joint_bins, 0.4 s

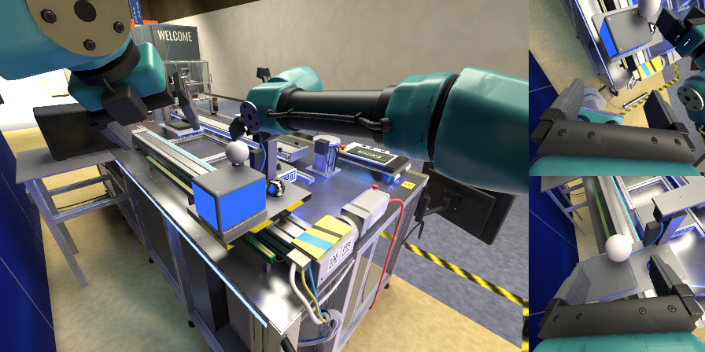R joints -38 20 89 -29 29 -164, 639 33 1361, 69 46 -56, 55 -83 0, 94. L joints -49 -8 100 -34 75 -118, 399 159 1437, 56 -11 -82, 16 -96 24, 94. Camera 61 0 1530, 89 0 -46, 0 -100 0

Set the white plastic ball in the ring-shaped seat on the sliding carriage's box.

done
